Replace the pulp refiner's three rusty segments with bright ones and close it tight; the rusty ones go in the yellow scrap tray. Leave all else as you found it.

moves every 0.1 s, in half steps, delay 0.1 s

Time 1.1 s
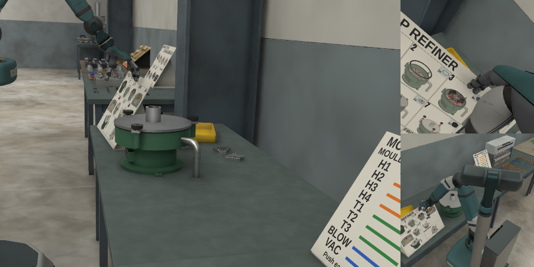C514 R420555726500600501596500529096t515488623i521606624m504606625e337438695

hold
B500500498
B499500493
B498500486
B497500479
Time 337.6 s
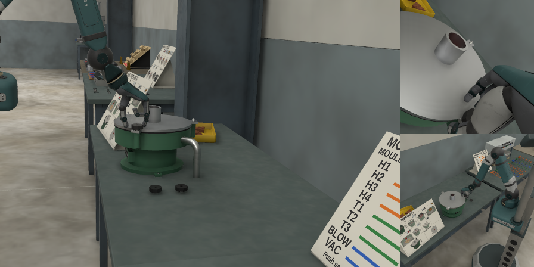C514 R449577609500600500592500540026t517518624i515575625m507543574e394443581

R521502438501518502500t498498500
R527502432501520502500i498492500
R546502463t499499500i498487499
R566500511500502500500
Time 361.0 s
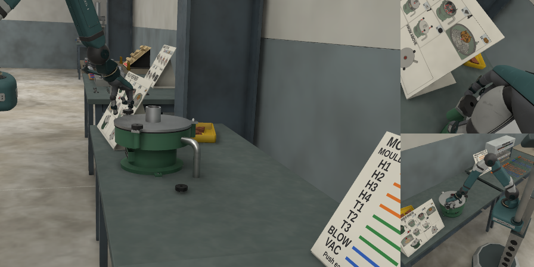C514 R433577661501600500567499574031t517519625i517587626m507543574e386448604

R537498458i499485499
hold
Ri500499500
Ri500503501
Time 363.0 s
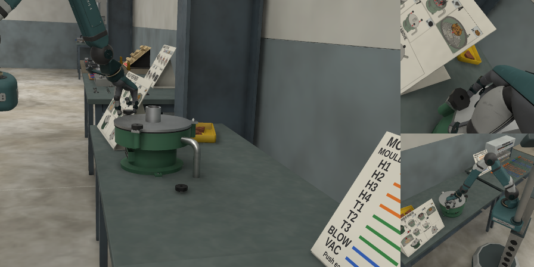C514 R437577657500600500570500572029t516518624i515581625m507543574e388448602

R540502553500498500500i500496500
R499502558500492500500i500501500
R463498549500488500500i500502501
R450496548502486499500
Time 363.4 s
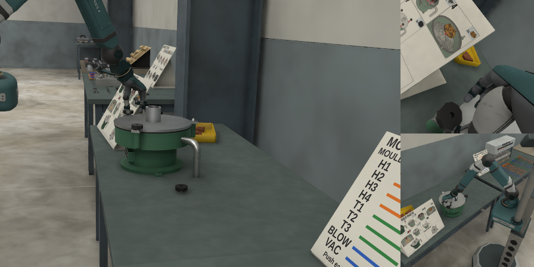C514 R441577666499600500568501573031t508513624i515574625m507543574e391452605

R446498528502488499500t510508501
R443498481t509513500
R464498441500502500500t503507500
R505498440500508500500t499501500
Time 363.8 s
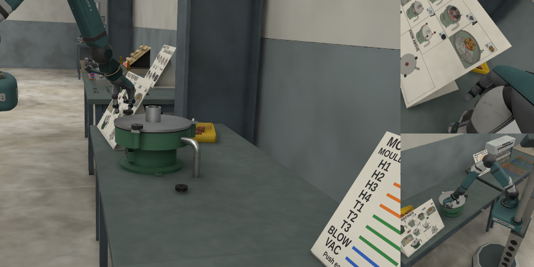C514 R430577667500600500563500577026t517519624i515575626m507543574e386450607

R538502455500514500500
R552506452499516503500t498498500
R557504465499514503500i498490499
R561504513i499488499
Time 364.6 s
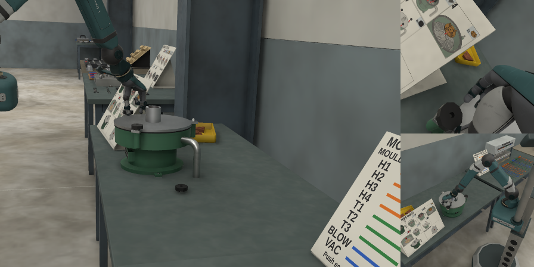C514 R441577666499600499568501573030t507514624i515575625m507543574e391452605

R457496538500484496500t512506501i500501500
R477498518496482491500t516512501
R495498487491474482500t504504500i501495500
R502498467485464474500t499500500i500501500
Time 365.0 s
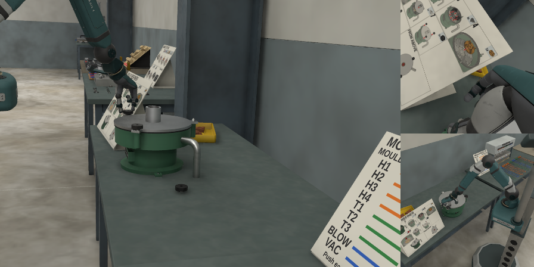C514 R435577671505600498558499581027t517518625i515576625m507543574e387451608

R504500466485462472500i500503500
R505504474487470477500t496499500i500504500
R504504483490480487500t498500500i500495500
R503502490495490493500i500495500
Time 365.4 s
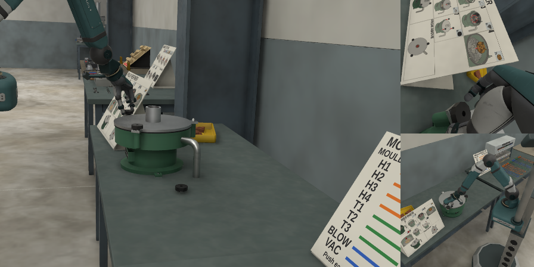C514 R436577664524597491537499593029t515516625i515577625m507543574e387450606

R501500497i500495500
Ri500495500
Ri500495500
Rt500502500i500499500
Rt501513498i501489497m500500499
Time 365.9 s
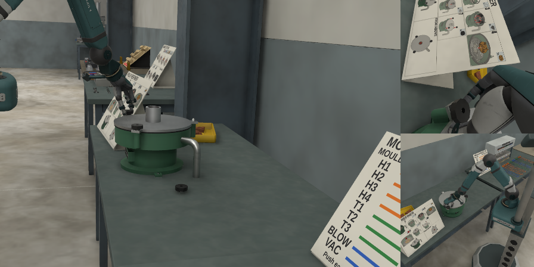C514 R436577664526596491535500594026t515516625i515570626m507543574e387450606

Rt503528493i504474491m500500497
Rt504540485i506461482
Rt505539483i507460479m500500497
R499500498501504504500t505541482i507458478m500500497
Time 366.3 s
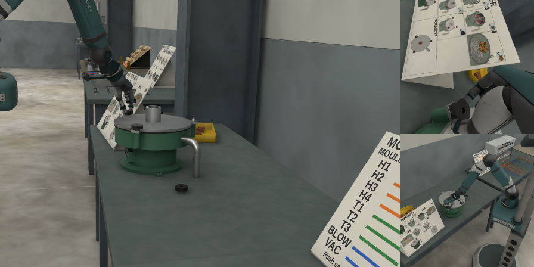C514 R437577664526596491535500594016t515524624i516568625m507543571e387450606

R499500498504512509500m500500497
R503500497509526518500m500500497
R505500496515540526500m500500497
R507500495521552531500
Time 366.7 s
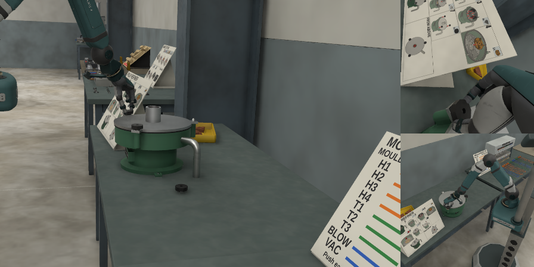C514 R436577664516598492547499589016t511525624i516568625m507544567e387450606

R510500492526558533500t511540482m500500497
R509500490528560532500
R508502488530558527500
R506502487528548521500t516540482i506458479m500501498
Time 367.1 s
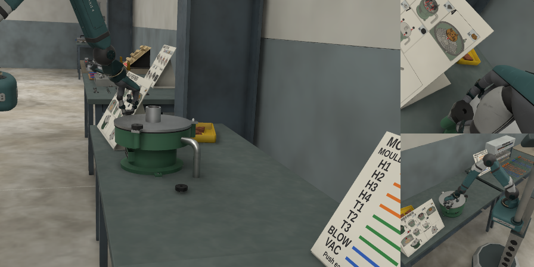C514 R436577664494599509577500563015t506526623i517568625m507544564e389450605

R506502487521536515500
R505502490513522510500t520539482m500501499
hold
R506502493503504501500t521538483i505457478
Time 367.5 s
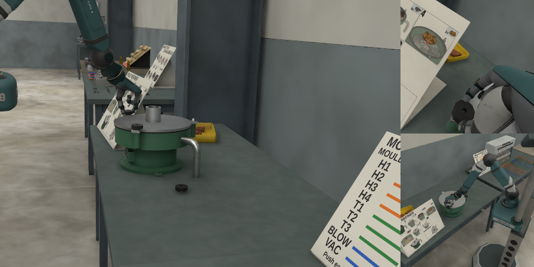C514 R436577664488596523589500546014t504528622i518569625m507545563e389450604

hold
Rt522538483
Rt513521494i501476492
Rt499500500i500499500
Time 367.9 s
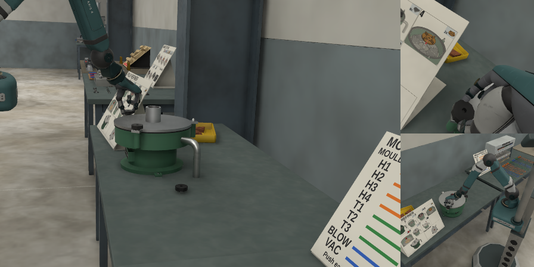C514 R436577664488596524589500546015t505527622i518569625m507545563e389450604

R504502494t499498500i500502500
Rt500496500i500504500
Rt503488500i499510500m500499503
Rt507486501i498514499m500499507
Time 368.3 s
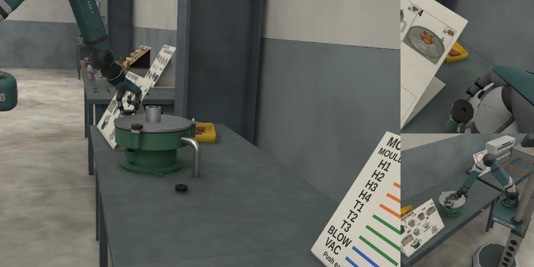C514 R437577663488596524589500545020t504524622i519573626m507545563e390450604

Rt508490502i497509500m500498507
Rt507496502i498501500m500500506
Rt504500501m500500505
hold
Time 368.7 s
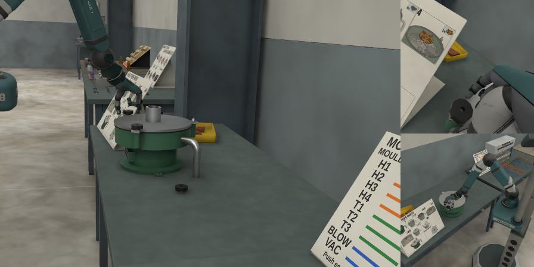C514 R437577663488596524590500545036t513512624i516583626m507543571e390450604

Rt501501500
hold
Rt501500500m500500501
R500490500
R500476500
R500452496i499500500
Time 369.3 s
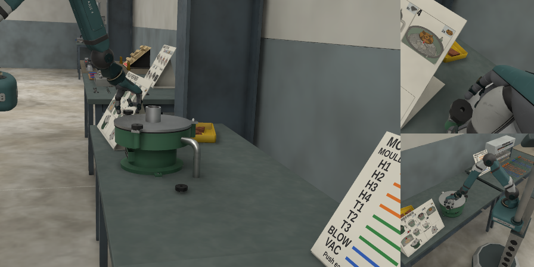C514 R437577663488596524590500545035t515513624i516581626m507543574e389450604

R505424491
R516410474497504499500
R530416452495506498500
R545440424494510496500
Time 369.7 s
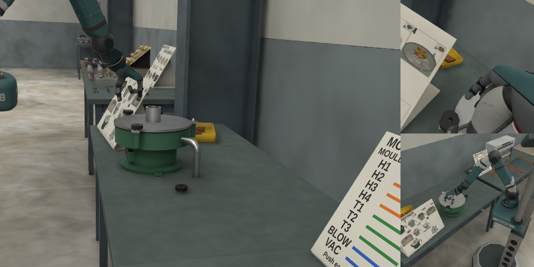C514 R438563661489596524590500544035t515513624i515581626m507543574e383442596

R555472403492514497500
R561502392490514497500
R565522393490514495500
R568532394490516495500
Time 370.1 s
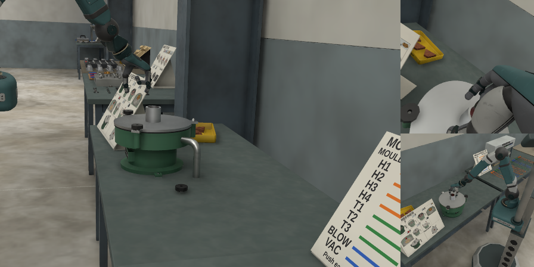C514 R448555643493598520593499536035t515513624i515581626m507543574e381437585

R568534394490516497500
R568532394490514497500
R566530395490514497500
R564528395490514497500t500499500i500501500
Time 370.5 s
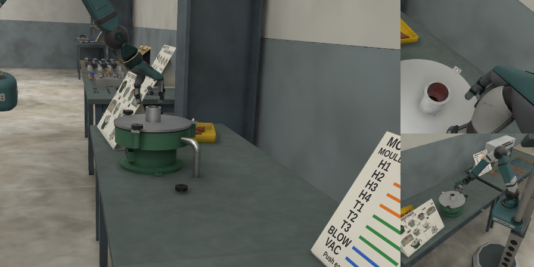C514 R462562622497599514597499526035t515513624i515581626m507543574e389440581

R564530395490514497500
R564534393490514497500
R566538395490512497500
R564550400491510499500
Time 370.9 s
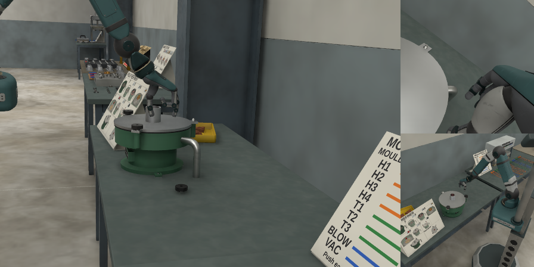C514 R475568602499600508599500516036t515512624i515582626m507543574e398444576

R559570408491510499500
R548592419493508498500
R536610434493506498500
R524616452
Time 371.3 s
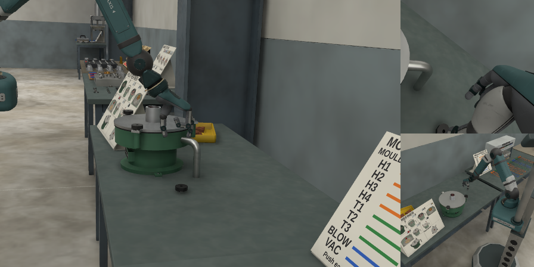C514 R486581584499600502600500509036t515512624i515582626m507543574e411454571

R514614469497502499500
R503594481
R500568494
R499540498
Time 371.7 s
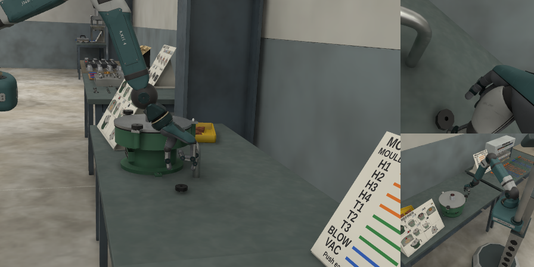C514 R490603577499600500600501507036t515512624i515582626m507543574e424471568

R500518500
hold
hold
R500510500500500500500
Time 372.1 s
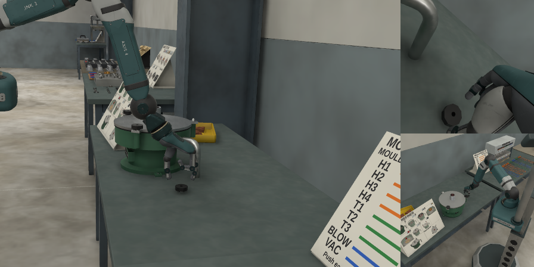C514 R490608577500600500600500507036t515512624i515582626m507543574e426475568

R500520500
R499530498
R501532497
R502530499
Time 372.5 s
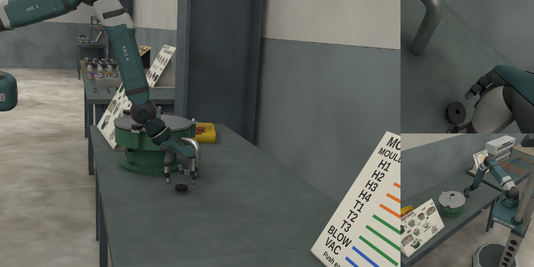C514 R490613577500600500600500507036t515512624i515582626m507543574e428478568

R502524499
hold
hold
R500500500
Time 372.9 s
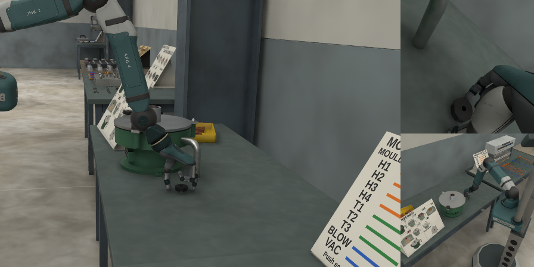C514 R490617576500600500600500507036t515512624i515582626m507543574e430482569

Rt500505500i500496500
hold
Rt500505500i500495500
Rt500504500i500494500
Rt500504500i500494500
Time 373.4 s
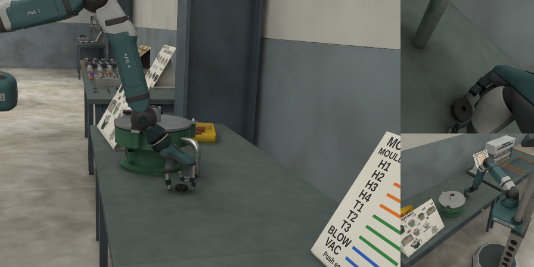C514 R490617576500600500600500507030t515516624i515578626m507543574e430482569

Ri500493500
Rt500504500i500493500
Rt500504500i500493500
Rt500504500i501492499
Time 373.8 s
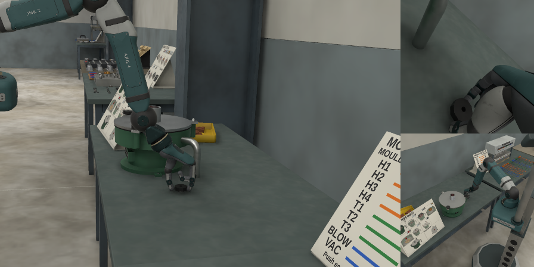C514 R490617576500600500600500507022t515520624i515571626m507543574e430482569

Ri501494499
Rt501510498i502488497m500500498
Rt501518495i502482494m500500497
Rt502521495i503480494m500500497
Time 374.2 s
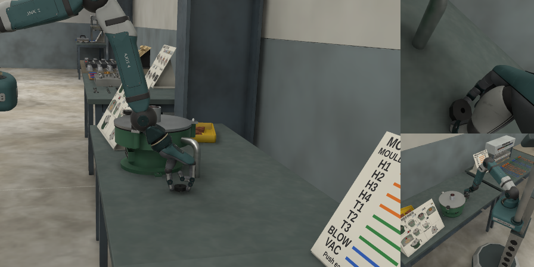C514 R490617576500600500600500507019t515521625i515567626m507543574e430482569

Rt501521495i503479494m500500497
Ri503480494m500500497
Rt502521495m500500497
Rm500500497
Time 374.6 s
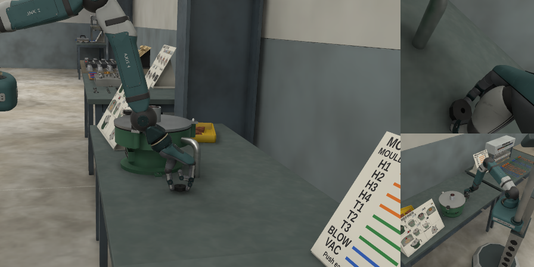C514 R490617576500600500600500507018t515522624i515566626m507543570e430482569

R500492500
R500478500m500500497
R500454500
R501426502m500500497
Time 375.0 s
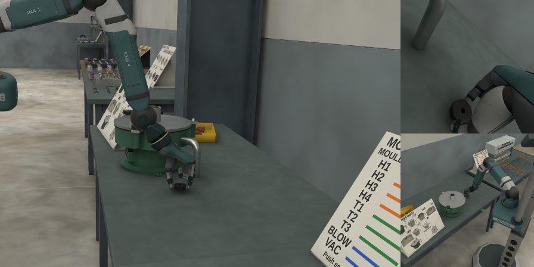C514 R490615576500600500600500507018t515522624i515566626m507543566e429481568

R504404509500498500500
R507394523500496500500
R510394541500492500500m500501499
R509402561500488500500
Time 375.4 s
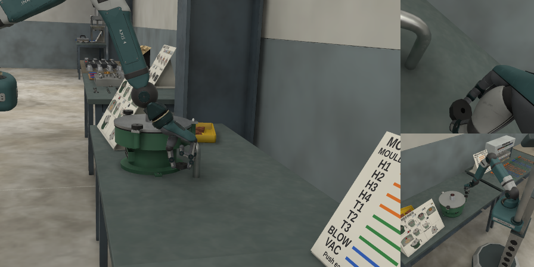C514 R491597579500600500600500508018t515522624i515566626m507543564e421467569

R508414581498484501500
R510432597499480503500
R513448611501480502500
R514464617500480500500
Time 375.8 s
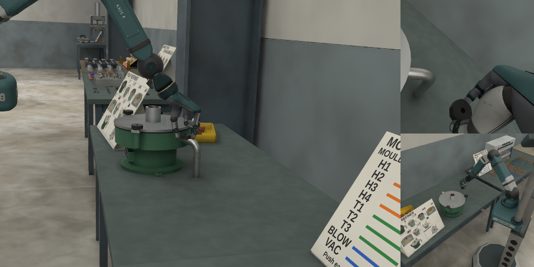C514 R492579594500600499598500519018t515522624i515566626m507544563e412457575

R513470622500480500500
R513470626500480500500
R514468628502480499500
R513470626502482499500
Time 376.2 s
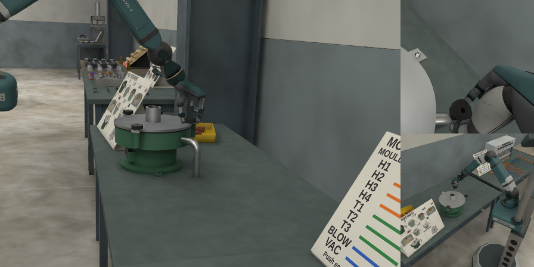C514 R496572618500600499594500534018t515522624i515566626m507544563e411457584

R513474620502482499500
R510478608500484500500
R507492583500488500500
R504510548
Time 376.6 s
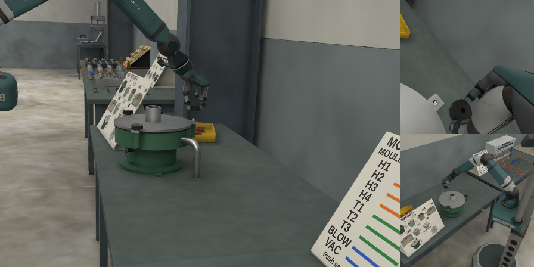C514 R498567642500600499589500545018t515522624i515566626m507544563e411462593

R501518519502498499500
R500512504
hold
hold
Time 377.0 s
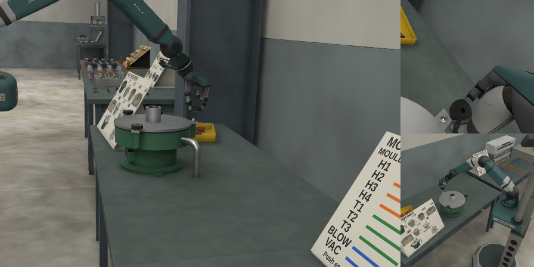C514 R499569648500600500588500548018t515522624i515566626m507544563e412465597

hold
R496512500
R491526499
R490532497
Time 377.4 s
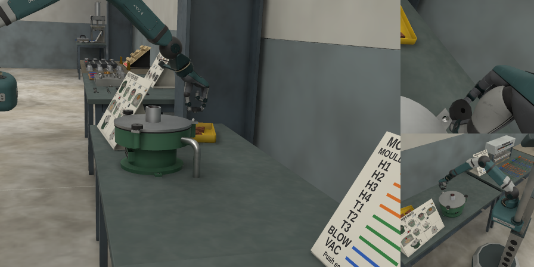C514 R498570648500600500588500548018t515522624i515566626m507544563e412466597

R495528498
R500518500
R503510501
R501506502
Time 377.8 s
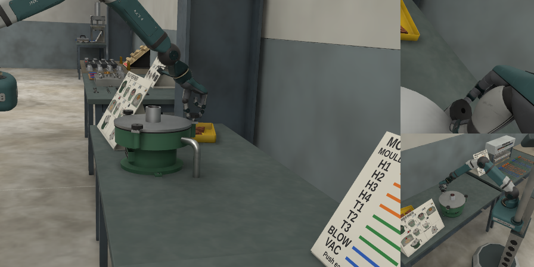C514 R498575648500600500588500548018t515522624i515566626m507544563e413468597

R497506503500498500500
R494506502
R493508498
R498502494
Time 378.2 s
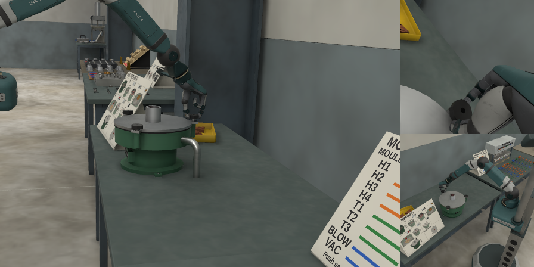C514 R497576648500600500587500548018t515522624i515566626m507544563e413468598

R502500493500502500500
R504502494
R506502498
R502504499500500500500
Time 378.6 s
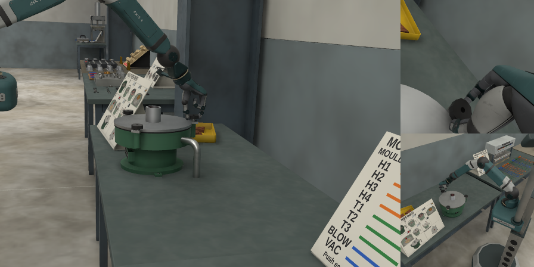C514 R497576648500600500588500548018t516522624i515567626m507544563e414468598

R500504500
R500504500
R500504500
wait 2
Rt500510498i501490497
Rt501500500i500499500
Rt500498500i500502500
Rt500496500i500504500
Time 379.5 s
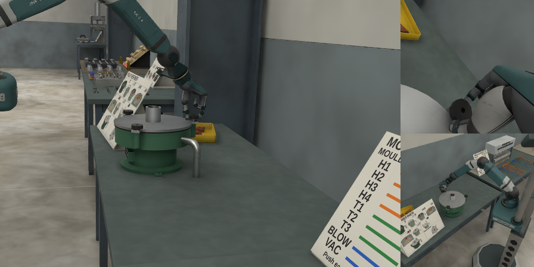C514 R497576648500600500588500548020t516521625i515567626m507544563e414468598

Rt499493500i500510500m500499503
Rm500499506
Rt499500500i500505500m499499507
Ri501500500m499500506
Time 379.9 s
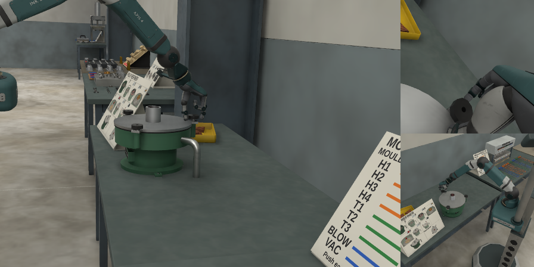C514 R497577648500600500588500548031t515514625i515577626m507543567e414469598

R482500509500496500500t500503500m499500505
R451498523500492500500
R449496513m500500502
R486494482500502500500
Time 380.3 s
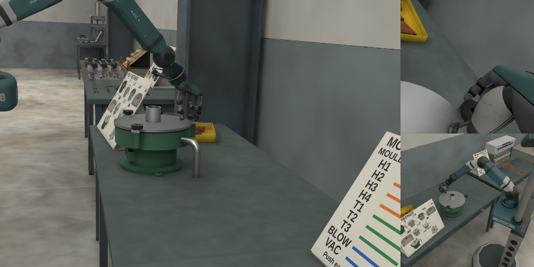C514 R491577651500600500586500551027t515517625i515576626m506543573e412467599

R522498451500510500500
R537500434500512500500i498497499
R546502448498510501500i498490499
R565500490i499488499
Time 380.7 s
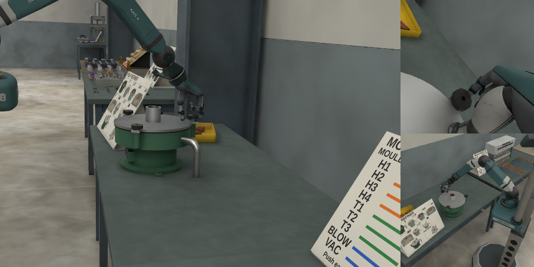C514 R495576642500600500589500546030t515518625i515581626m506543574e412465596

R556502534500500500500i500496500
R516504552500494500500i500501500
R478500554500490500500
R462498558502490499500
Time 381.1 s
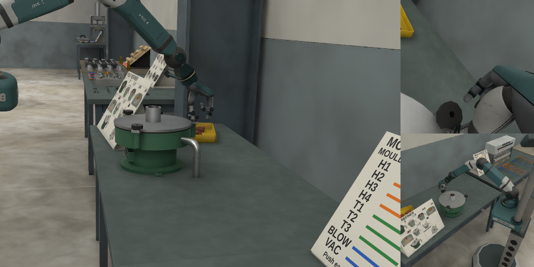C514 R502577648500600499588501548029t508515624i515575625m506543574e416472597

R452498542502492499500t511506500
R438498505t511512500
R450498461500500500500t504506500
R488496442500506500500t499501500
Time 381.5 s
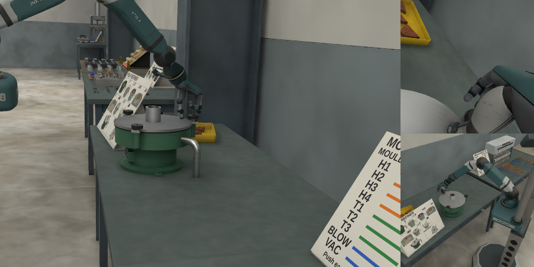C514 R491577653500600500585500552026t517518624i515576625m506543574e412468600

R522500442500512500500
R537502436501514502500t498499500
R545500450501510502500t499499500i498489500
R562498495i499488499
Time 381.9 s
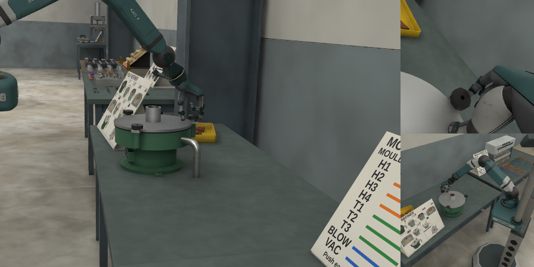C514 R495576642500600500589500546028t516519624i516581626m506543574e412465596

R553500537500498500500i500496500
R513502555500494500500i500501500
R477498556500490500500
R464498561500488500500
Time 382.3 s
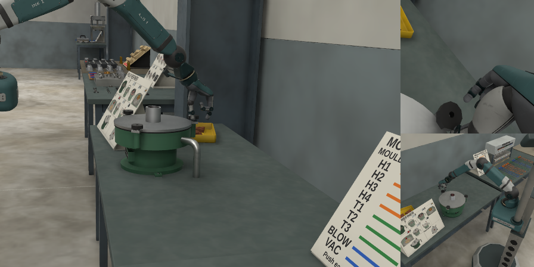C514 R502576648500600500588500547030t508514624i515575625m506543574e416471597

R457500543500492500500t510507500
R441500504502496499500t510512500
R449500462502502499500t503506500
R484498444500506500500t500501500
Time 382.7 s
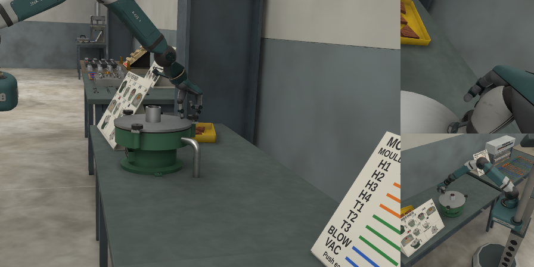C514 R491577653500600500585500552026t517519624i515575625m506543574e412468600

R520502443498510501500t498499500
R538504438499512503500
R551502448501512502500i498491499
R564500488t499499500i498488499
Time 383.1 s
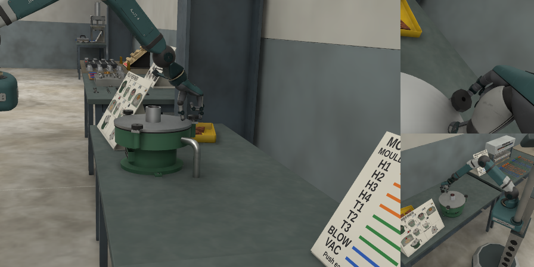C514 R495577642500600500589500546029t516518624i516581626m506543574e412465596

R552502533500498500500i499496500
R512504553498492501500i500500501
R480500557500490500500i501502500
R467498563502488499500
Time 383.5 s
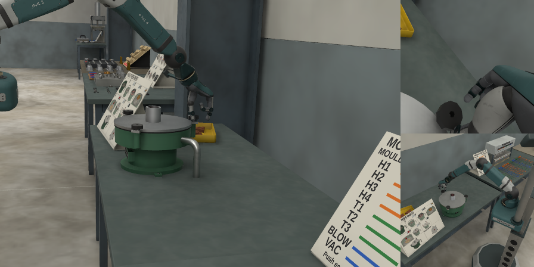C514 R502577648499600499588501548030t508514624i515575626m506543574e416472597

R457498545501492497500t510507501
R441500504t511513500
R450500460500502500500t504507500
R484498442500508500500t500501500
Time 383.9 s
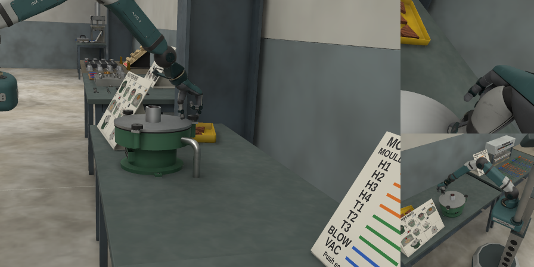C514 R492577653500600500585500552026t517519624i516576625m506543574e412468600

R518502441500510500500t498499500
R531506436499512503500i498496500
R545506450499510503500i498490500
R567504495i499487500
